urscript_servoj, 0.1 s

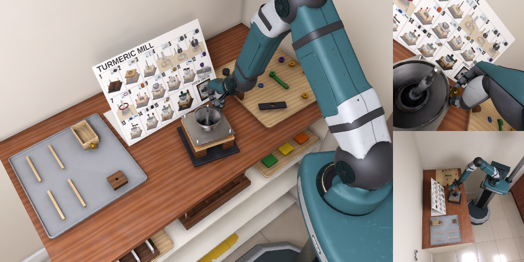R joints 67 45 117 -19 0, 281 -476 102, 0 0 -100, 40 -92 0, 9, tips 11 29 124, 18 63 126, 7 44 71. Torso joints 861. Base. Camera 430 361 1029, -6 -62 -78, -99 11 -1
servoj([1.1651, 0.7911, 2.0417, -0.3372, -0.0016])
rq_move(230)
set_thumb([0.011, 0.029, 0.124])
set_index([0.018, 0.063, 0.126])
set_middle([0.007, 0.044, 0.071])
set_torso([0.861])
set_base([0.000, 0.000, 0.0000])

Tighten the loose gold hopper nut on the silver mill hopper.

servoj([1.1646, 0.7904, 2.0432, -0.3370, -0.0012])
rq_move(255)
set_thumb([0.017, 0.028, 0.124])
set_index([0.015, 0.063, 0.126])
set_middle([0.007, 0.044, 0.070])
set_base([0.000, 0.000, -0.0002])
